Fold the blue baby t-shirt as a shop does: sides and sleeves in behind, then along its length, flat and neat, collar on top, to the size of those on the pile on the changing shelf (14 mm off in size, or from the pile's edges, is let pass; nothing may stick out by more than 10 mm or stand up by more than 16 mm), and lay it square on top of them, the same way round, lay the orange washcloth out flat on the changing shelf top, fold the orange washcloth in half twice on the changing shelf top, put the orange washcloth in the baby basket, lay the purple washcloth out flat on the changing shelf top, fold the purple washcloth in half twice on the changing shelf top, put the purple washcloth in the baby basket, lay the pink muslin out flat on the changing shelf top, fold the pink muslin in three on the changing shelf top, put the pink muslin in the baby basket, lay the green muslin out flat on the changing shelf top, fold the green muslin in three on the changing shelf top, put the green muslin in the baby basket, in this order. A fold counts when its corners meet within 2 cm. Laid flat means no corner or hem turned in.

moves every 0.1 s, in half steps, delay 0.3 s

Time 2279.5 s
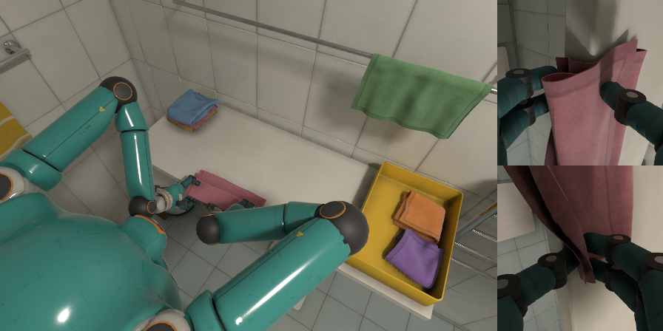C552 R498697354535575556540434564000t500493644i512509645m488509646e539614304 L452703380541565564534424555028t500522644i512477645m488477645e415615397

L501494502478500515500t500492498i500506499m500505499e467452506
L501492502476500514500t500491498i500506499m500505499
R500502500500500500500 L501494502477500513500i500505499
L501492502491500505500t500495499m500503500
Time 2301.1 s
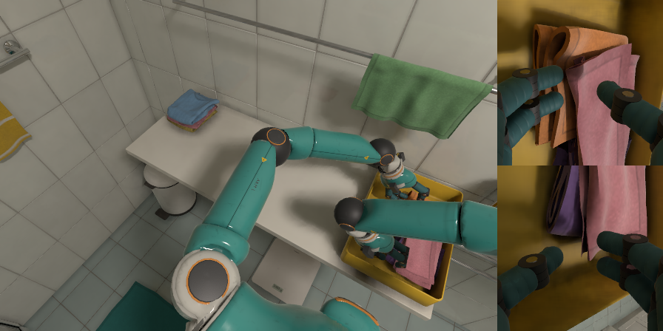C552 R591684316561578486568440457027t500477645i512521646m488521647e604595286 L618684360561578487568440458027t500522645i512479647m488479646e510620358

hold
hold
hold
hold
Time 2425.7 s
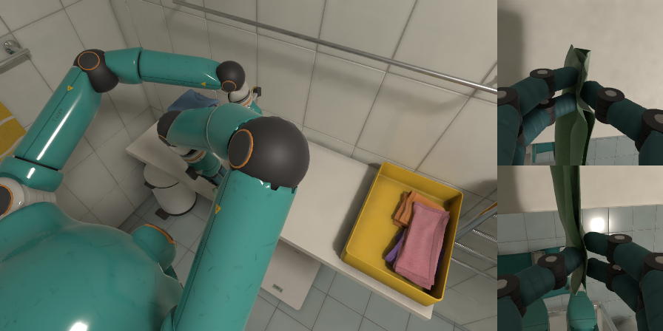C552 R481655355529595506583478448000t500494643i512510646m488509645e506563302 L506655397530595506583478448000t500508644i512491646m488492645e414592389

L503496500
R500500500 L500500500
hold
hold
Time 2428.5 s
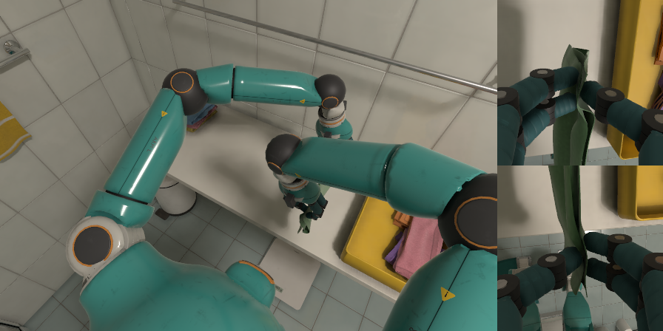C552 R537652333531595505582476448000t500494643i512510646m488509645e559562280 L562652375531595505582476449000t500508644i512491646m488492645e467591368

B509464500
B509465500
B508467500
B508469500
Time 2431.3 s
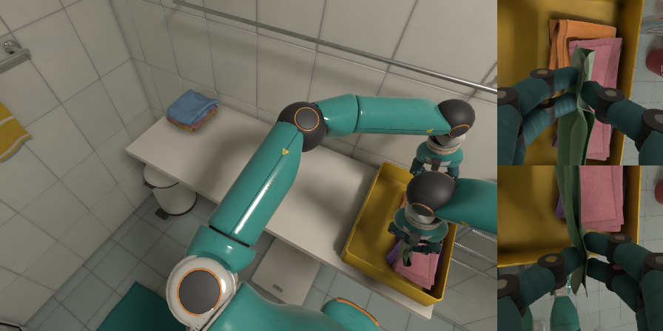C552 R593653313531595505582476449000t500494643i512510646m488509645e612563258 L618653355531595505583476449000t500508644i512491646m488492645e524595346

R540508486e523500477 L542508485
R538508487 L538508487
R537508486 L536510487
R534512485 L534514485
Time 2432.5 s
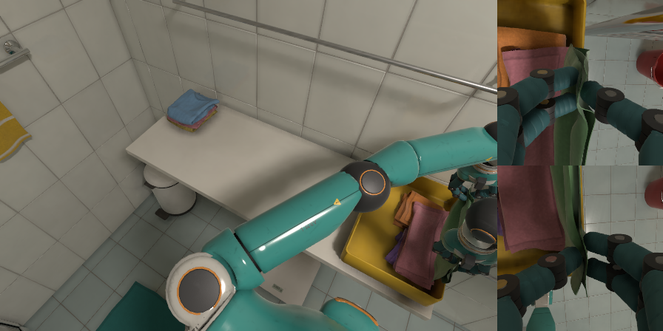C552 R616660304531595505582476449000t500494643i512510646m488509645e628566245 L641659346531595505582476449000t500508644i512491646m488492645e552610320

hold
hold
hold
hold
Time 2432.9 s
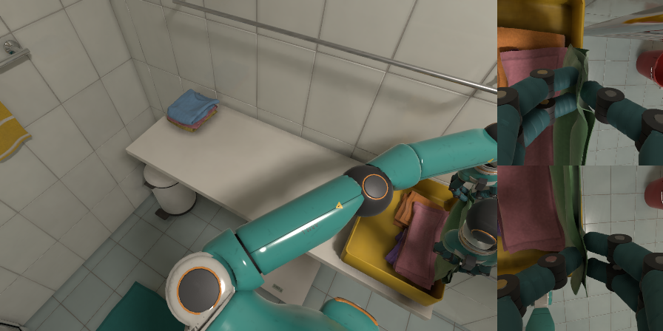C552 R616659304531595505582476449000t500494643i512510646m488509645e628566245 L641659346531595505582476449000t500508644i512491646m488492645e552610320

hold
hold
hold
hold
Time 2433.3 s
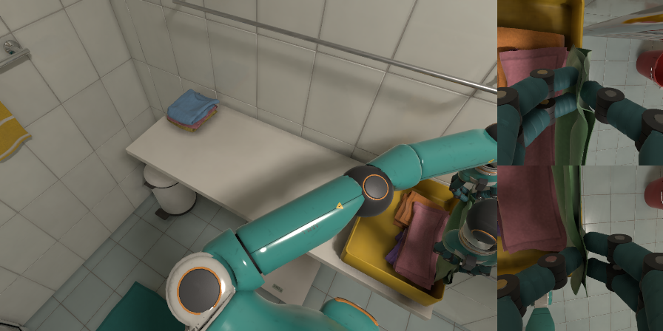C552 R616659304531595505582476449000t500494643i512510646m488509645e628566245 L641659346531595505582476449000t500508644i512491646m488492645e552610320

R500508500499500498500 L500508500499502498500
R500518500498500497500 L500518500498502497500
R500522500498500497500 L498522501498500497500
R500520500499500496500 L500520503499500496500
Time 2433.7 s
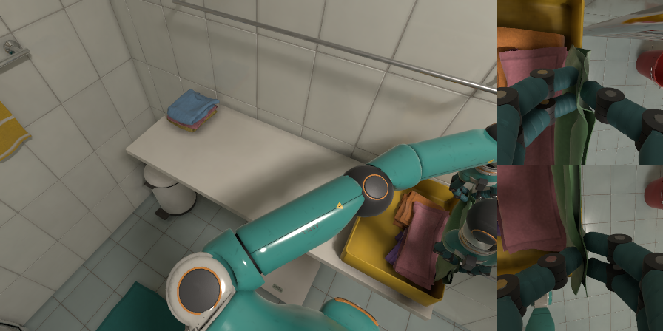C552 R616660304531595505582476449000t500494643i512510646m488509645e628566245 L641659346531595505582476449000t500508644i512491646m488492645e552610320

R496518501499500496500 L497518502498500494500
R492518503496500495500 L492518503496500495500
R489518506 L489518509496500495500
R488518507498500497500 L489518509496500495500
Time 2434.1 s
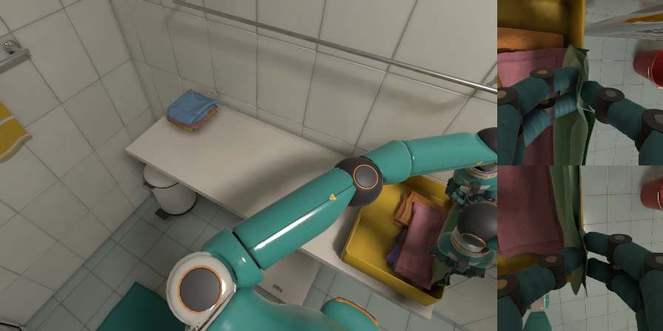C552 R616664304534594504582473449000t500494643i512510646m488509645e627568248 L641664346534594504581473449000t500508644i512491646m488492645e549610325

R485520507497500492500e475502533 L486518508497500492500
R485520507494500489500e466502540 L485520510495500491500
R485520510494500489500 L483522511493500491500
R483522511493500491500 L483522511493500491500
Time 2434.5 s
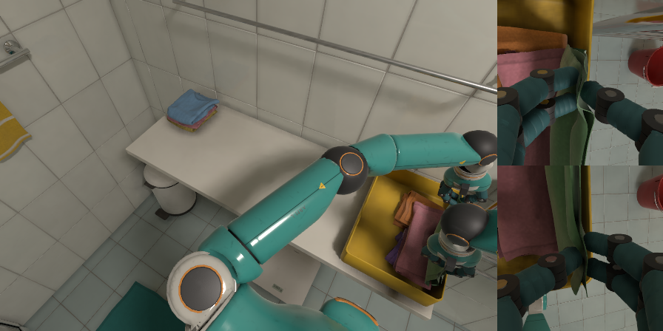C552 R613668306537593501581469450000t500494643i512510646m488509645e624569254 L639667347537593501580468450000t500508644i512491646m488492645e544610332

R482522509494500489500 L483520511494500489500
R482522509494500489500 L482520509494500489500
R488512507 L487514506
R494504502
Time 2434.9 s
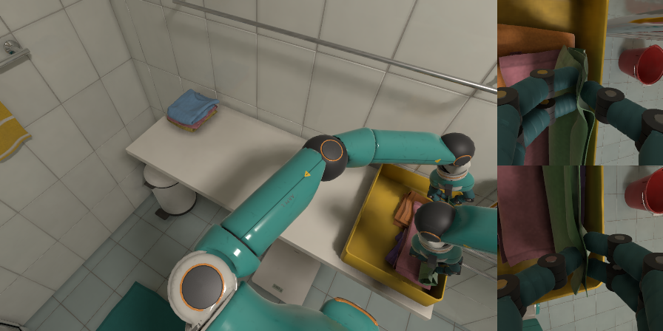C552 R610672308544590497578460451000t500494643i512510646m488509645e618571263 L635672349544590497578461451000t500508644i512491646m488492645e537611340

hold
hold
hold
hold
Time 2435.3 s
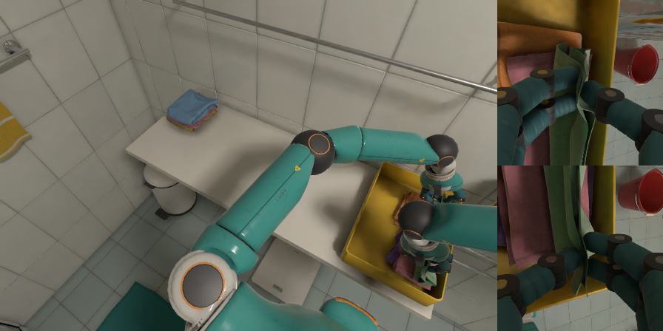C552 R608674309547588495576456452000t500494643i512510646m488509645e613573268 L633674350547588495576457452000t500508644i512491646m488492645e532613345

hold
R491510505496500495500 L492510506496500495500
R482518509494500492500 L483520511494500489500
R477524513494500489500 L478524515493500488500
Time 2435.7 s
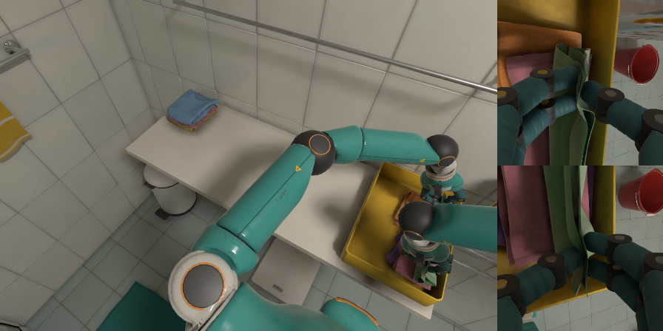C552 R608675309547588495576456452000t500494643i512510646m488509645e613573268 L633674350547588495576457452000t500508644i512491646m488492645e532613345

R480520513494500489500 L480518513494500489500
R483520511494500489500 L482520512494500489500
R483518508494500489500 L483518511494500489500
R482518509494500489500 L483518511493500491500
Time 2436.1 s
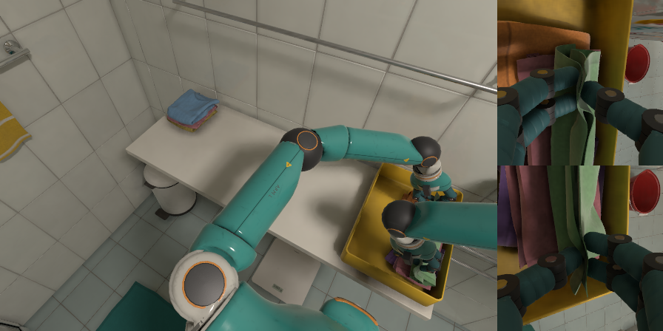C552 R604679311553584491573449454000t500494643i512510646m488509645e606577275 L630678353553584491573449454000t500508644i512491646m488492645e525616350

R482516509495500491500 L483516511494500492500
R482516509494500492500 L483516511495500491500
R485514510494500492500 L485514510495500491500
R486514508495500494500 L486512508497500492500
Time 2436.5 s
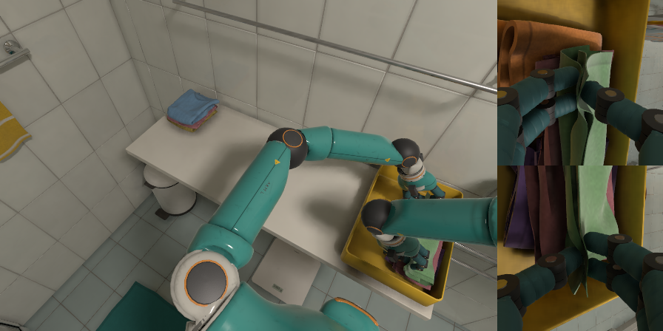C552 R601682313559579488569442456000t500494643i512510646m488509645e599582282 L626682355559580487569442457000t500508644i512491646m488492645e518620354

R488512507497500492500 L486512508495500494500
R491506505
R496502501 L497504502499500498500
hold
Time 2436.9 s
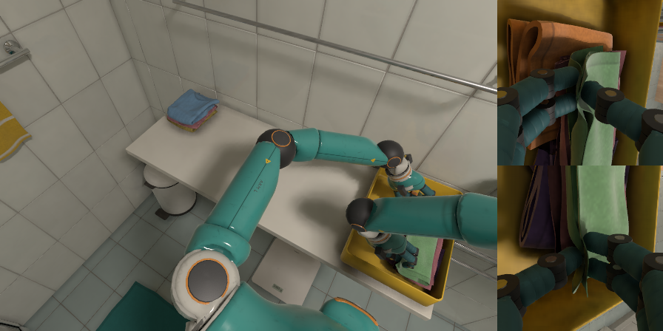C552 R598685315563576485566437459000t500494643i512510646m488509645e595586285 L624684357563576485566437459000t500508644i512491646m488492645e514623356

hold
hold
L498500501
L497500502
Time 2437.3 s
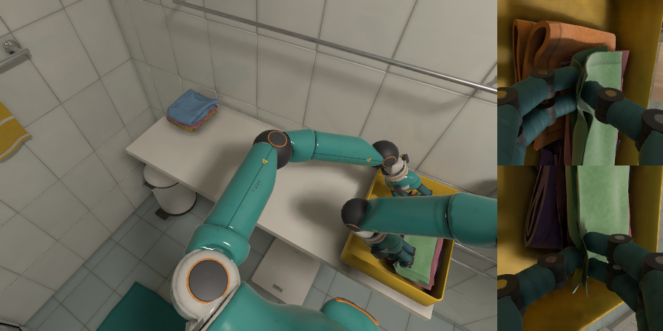C552 R598685315564575484565436459000t500494643i512510646m488509645e593587286 L623685357564575484565436459000t500508644i512491646m488492645e512625357

L495500504
R498500501 L494502505
L494502505
R497502500 L494500505
L492500503
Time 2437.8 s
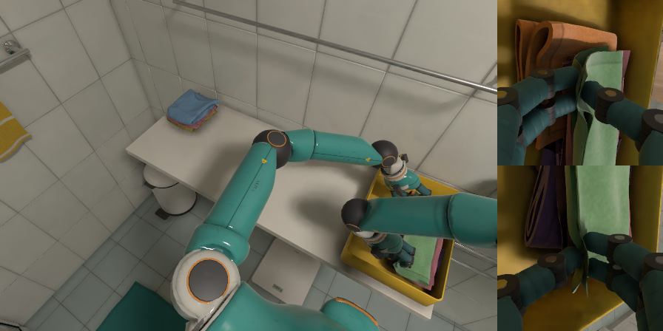C552 R598685315564575484565436459000t500494643i512510646m488509645e593587286 L622685358564575484565436459000t500508644i512491646m488492645e511625358

L494500502e496494501
L497500502e498494501
Le500498500
hold
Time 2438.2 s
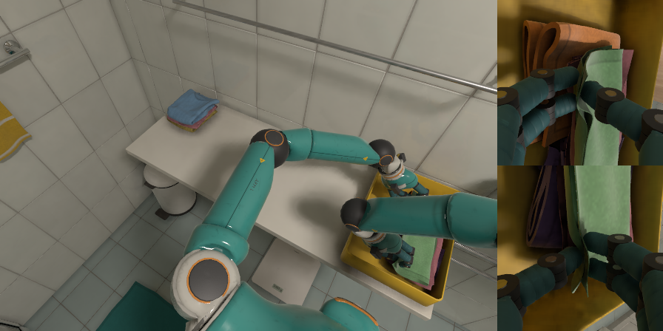C552 R597685316564575484565436459000t500494643i512510646m488509645e593588286 L621685358564575485565436460000t500508644i512491646m488492645e510624358

hold
hold
hold
hold
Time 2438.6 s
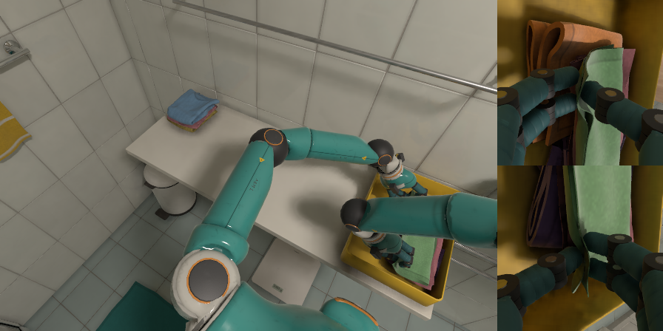C552 R597685316564575484565436459000t500494643i512510646m488509645e593588286 L620685359564575485565436459000t500508644i512491646m488492645e510624358

R498500501501500502500t500504498i500494497m500495498 L500500500501500502500t500494497i500505497m500504498
Rt500496501i500500499m500501500 L500500500502500503500t500502500i500499499m500498500
R500498500502500503500t500491502i500505500m500506501 Lt500507501i500494500m500494501
R498498501t500488503i500508501m500509502 L498500501502500503500t500511502i500491501m500491501
R498498501501500504500t500491502i500507501m500507501 L497498502m500493501
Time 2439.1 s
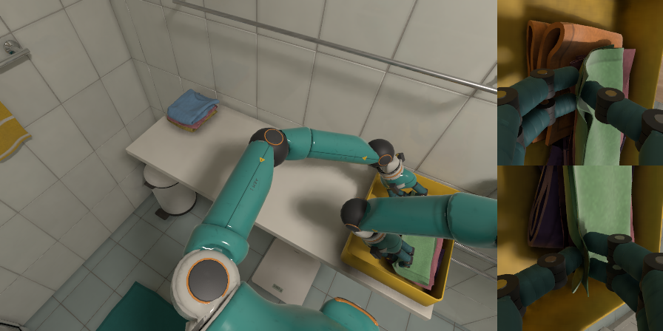C552 R597685316564576485565437459000t500492643i512510646m488509645e593588286 L620685359563576485566437459001t500509644i512491646m488491645e511623358

R495496504503500508500t500496500i500503500 L497498502503500508500t500504501i500496501
R494496505506500511500t500499500i500501500 L494498502506500511500t500501500
R489494506507500512500 L494494502507500512500
R486494508507500512500i500501500 L491494505507500512500m500499500
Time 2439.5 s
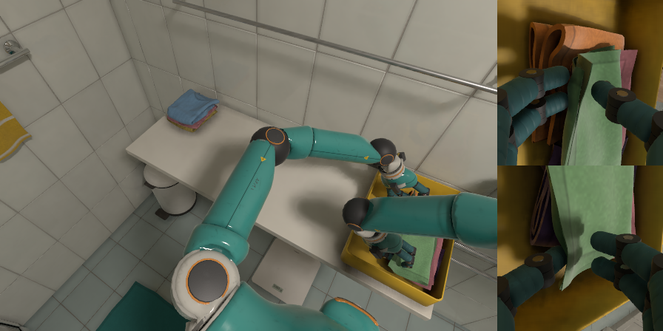C552 R597685316562577486567439458018t500482646i512517647m488517647e594587286 L620685359562577486567439458018t500518645i512483646m488483646e511622358

R485494510509500511500e504486492 L491494507507500512500t500501500
R485492510507500512500t500499500i500501500m500501500 L489492509507500512500i500499500m500499500
R483488511508500514500i500501500 L488490507508500514500
R483486511510500515500i500501500m500501500 L488484507510500515500t500501500m500499500
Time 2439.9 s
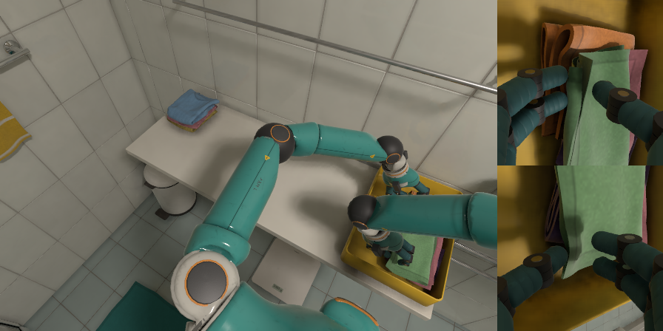C552 R594684318554584491572448454019t500481646i512517646m488518647e598584283 L618684360554584491573448455020t500519645i512482647m488482647e514618357

R486484508510500515500m500501500 L488482507510500515500
R486480508510500515500t500498500i500502500m500502500 L489480506510500515500t500502500i500499500m500498500
R488474507506500511500 L491474505507500512500
R491470505503500508500t500498500i500502500m500502500 L491472505503500508500t500502500i500498500m500498500
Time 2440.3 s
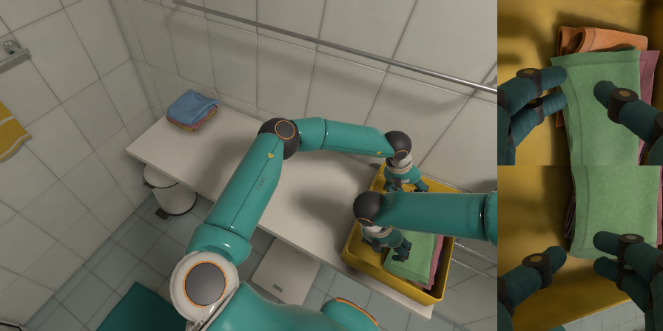C552 R590681320545589497577460451021t500480646i512518646m488519647e601581280 L615681362545589497577459451022t500520645i512481647m488481647e516612355

R492464506 L492466506501500504500
R494460505502500503500t500498500i500502500m500502500 L494460505501500504500t500502500i500498500m500498500
R495456504502500503500 L497454502502500503500
R497456502502500503500 L498456501502500503500e503468490
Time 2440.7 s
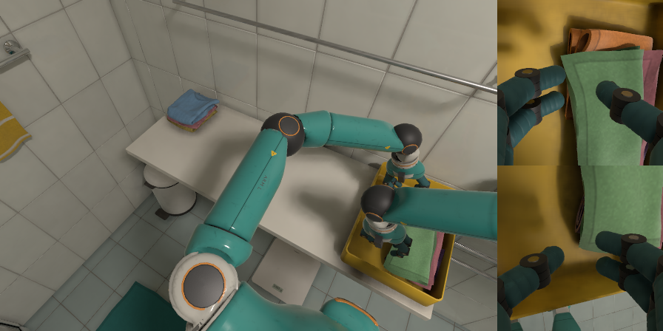C552 R588675322539592500580466450025t500478646i512520646m488521647e604577277 L613675363539592500580466450025t500522645i512480647m488479647e517608354

R498472501 L498470501e504478492
hold
hold
hold
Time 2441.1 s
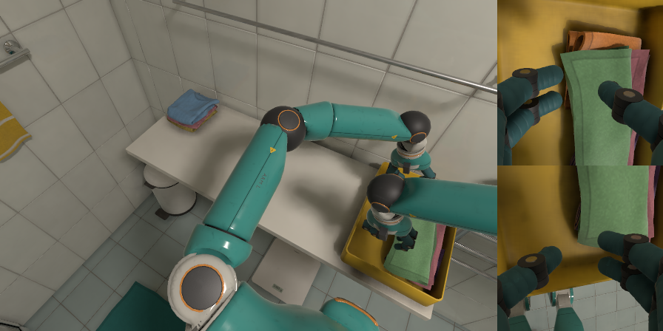C552 R587667322537593502580469449028t500477646i512522647m488522647e605573273 L612666364537593502581469450028t500523645i512479647m488478647e517602352

R505484493504500505500t500497500i500503500m500503500 L471484495503502500500t500503500i500496500m500497500
R509470485509502508500t500496500i500504500m500504500 L441470491504504499500t500504500m500496500
R509464483509502508500t500494500i500506500m500506500 L428462491503504498500t500506500i500493500m500494500
R509468483509502508500t500497500i500503500m500503500 L428470491502504499500t500503500i500496500m500497500
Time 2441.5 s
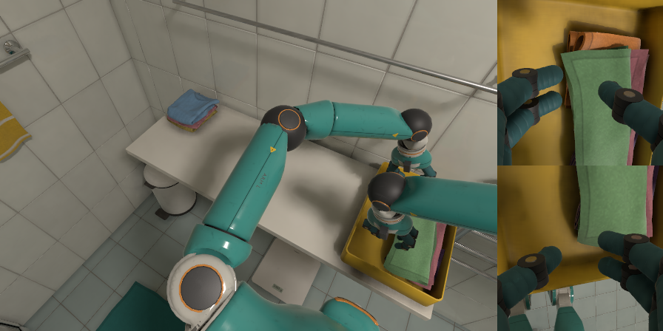C552 R587666322536593502581470449029t500476646i512522647m488523647e606572272 L610666364537593502580469449029t500524645i512478647m488477647e514601353

R512470483509502508500t500494500i500507500m500506500 L430472492504504499500t500506500i500493500m500494500
R513472482509502508500t500497500i500504500m500504500 L430474489504504499500t500503500i500497500m500496500
R512474480509502508500t500493500i500507500m500507500 L432474488502506499500t500507500i500493500m500493500
R514474479509502508500t500497500i500503500m500503500e525482454 L430478489503506500500t500503500i500497500m500496500
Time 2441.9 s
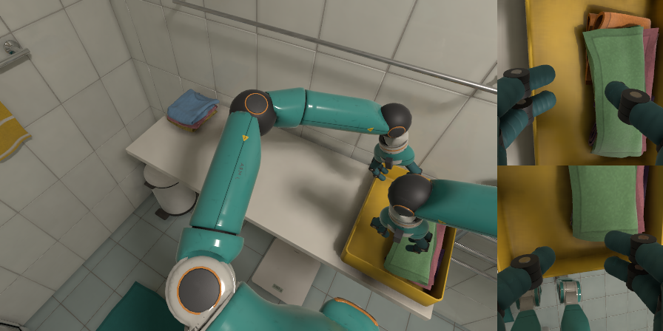C552 R589659318530595509582479446041t500470646i512528647m488528647e613567263 L594659362538592504578470446041t500530646i512471647m488472647e498594356

R514476479509498508500t500495500i500505500m500506500 L430482489504502499500t500506500i500495500m500495500
R515480478509496508500m500504500 L430484489507500499500t500503500
R517480476511496507500t500495500i500505500m500505500 L432484488509500498500t500504500i500495500m500496500
R517480476511498507500 L432484488509498498500t500503500m500496500
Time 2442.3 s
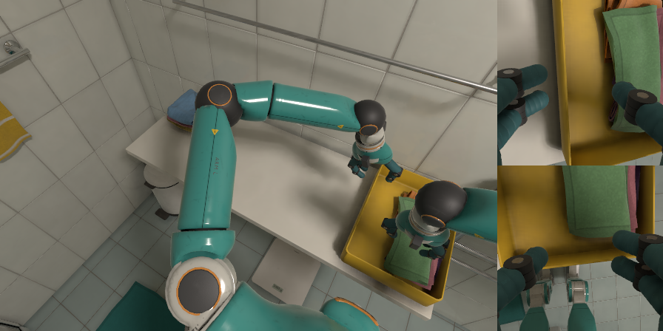C552 R592653314524596516583488445052t500465646i512534647m488534647e619564253 L579654360540592506576470442052t500535646i512466647m488466647e481590357

R517482476509498508500t500497500i500504500m500503500 L430486486509498498500t500504500i500496500m500496500e427484482
R518484475509496508500t500497500i500504500m500504500 L430488486509500498500t500504500i500497500m500496500
R520484474512496508500t500497500 L432488488509500498500i500497500
R522484473512496508500t500496500i500503500m500504500 L430490486509498498500t500503500i500497500m500497500
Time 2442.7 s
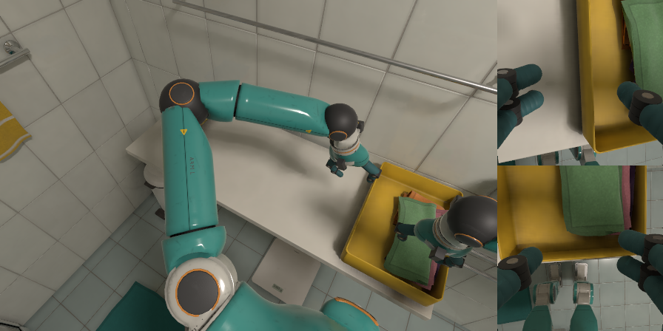C552 R595650309519595523584496446060t500461646i512538647m488538647e625563245 L566651358541590512576473441060t500539645i512462647m488462647e469588355

R522486473509496508500 L430494486509498498500
R520488474508496507500e525512442 L436496487509500498500
R513494484505498503500i500501500 L461498493
hold
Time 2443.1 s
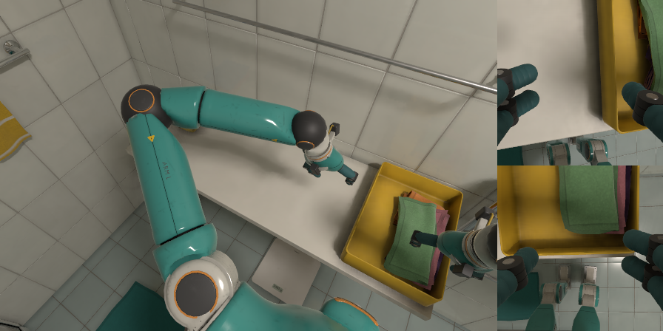C552 R599647304512594531586506449068t500457646i512542647m488542647e632565232 L551648355543588518576475440067t500543645i512459647m488458647e453588350

L500500500
hold
hold
hold
